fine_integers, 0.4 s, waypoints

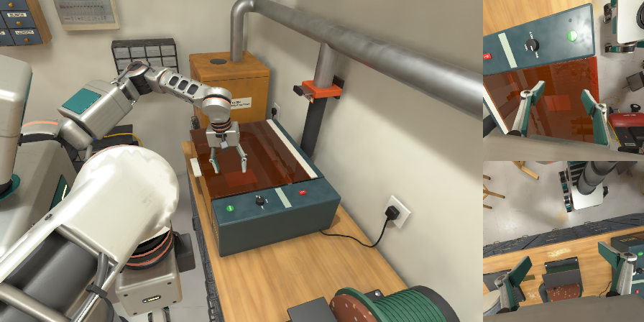R 339 -289 441, 0 0 -100, 0 100 0, 144. L 582 216 276, 16 1 -99, -91 39 -15, 86. Camera 381 -484 877, 26 74 -62, 95 -30 3
33861,-28870,44112,23,31395,-36,14389,58186,21571,27613,-16601,24973,-1249,8650

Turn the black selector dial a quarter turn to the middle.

33867,-28893,44103,25,31407,5,14400,64768,11955,27747,-22918,21167,-380,7343
